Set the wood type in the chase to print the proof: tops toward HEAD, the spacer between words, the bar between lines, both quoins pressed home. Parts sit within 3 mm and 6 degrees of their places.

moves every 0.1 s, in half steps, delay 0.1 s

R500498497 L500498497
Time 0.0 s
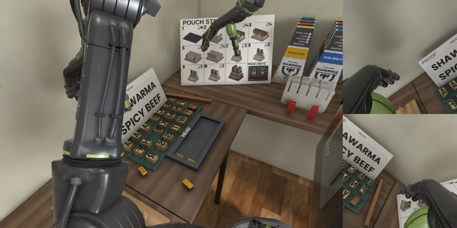C540 R535570413500600499415500552096t515488623i521606624m504606625r487607622l472604602e634520403 L459560337500600500585500448096t515512623i521394624m504394625r487393622l472396602e474564268

Rm500498500
Ri498500500m500481499r500489501l500498501
Ri496500500m500456485r500458494l502476507
Ri495500500m502444462r502436467l506446496
Rm502458456r503448447l507438468
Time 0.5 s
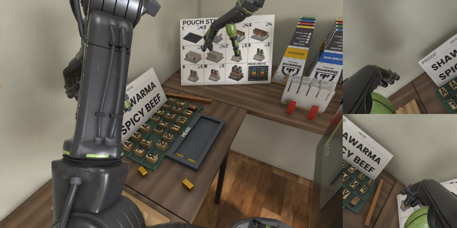C540 R535570413500600499415500552086t515488623i518605624m504574618r487579621l473590608e634520403 L459560337500600500585500448096t515512623i521394624m504394625r487393622l472396602e474564268

Ri498500500m502481468r502475456l504461454
Rl502488462
Rm500498493
Rm500500495r500501495l501500494
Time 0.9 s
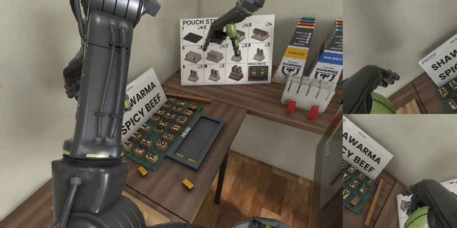C540 R535570413500600499415500552071t515488623i516605624m506544579r490539571l478539563e634520403 L459560337500600500585500448096t515512623i521394624m504394625r487393622l472396602e474564268

Rl500500498 L510498491e498496491
L525498483e496488480
L537498473e494480466
L547498466e494476460
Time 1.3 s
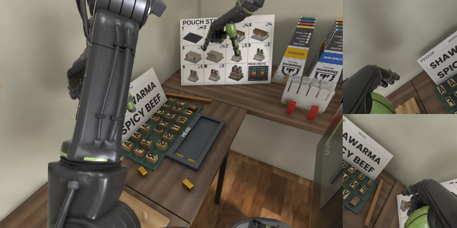C540 R535570413500600499415500552072t515488623i516605624m506544574r490540567l478539560e634519403 L463560335500600500585500448096t515512623i521394624m504394625r487393622l472396602e473562266

L553496464e495472459
L555496465e498466462
L547496469e499468463
L535496477e502470472
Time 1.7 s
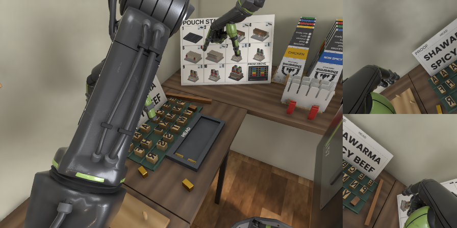C540 R535570413500600499415500552072t515488623i516605624m506544574r490540567l478539560e634520403 L474560328499600500585501448096t515512623i521394624m504394625r487393622l472396602e472556257

L521498484e501482480
hold
L502500496
hold
L500498497
